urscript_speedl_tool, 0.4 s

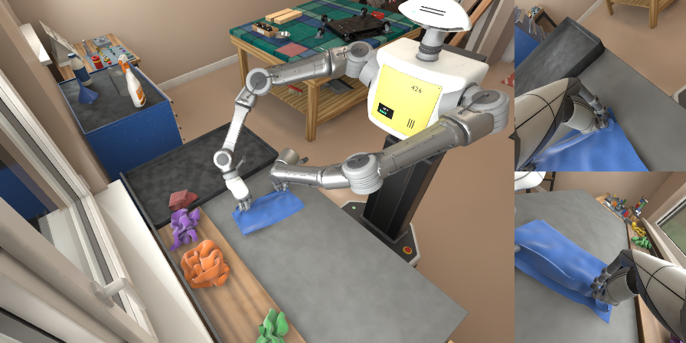R -121 1017 788, 1 100 -2, 51 -2 -86, 0, tips 17 44 135, 28 55 136, 6 54 135, -11 51 132. L 47 1038 899, 13 97 -22, 51 -25 -82, 0, tips 17 -43 135, 27 -56 136, 6 -55 136, -12 -51 131. Base. Camera 1061, -5 72 70, 100 7 0

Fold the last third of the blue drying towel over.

speedl(in_tool([-0.001, 0.003, -0.007, -0.01, 0.00, -0.01]), a=5) # right
rq_move(255) # right
set_thumb([0.000, 0.000, 0.000]) # right
set_index([0.000, 0.000, 0.000]) # right
set_middle([0.000, 0.000, 0.000]) # right
set_ring([0.000, 0.000, 0.000]) # right
speedl(in_tool([0.000, 0.000, 0.000, 0.00, 0.00, 0.00]), a=5) # left
rq_move(255) # left
set_thumb([0.000, 0.000, 0.000]) # left
set_index([0.000, 0.000, 0.000]) # left
set_middle([0.000, 0.000, 0.000]) # left
set_ring([0.000, 0.000, 0.000]) # left
set_base([0.000, 0.000, 0.000])
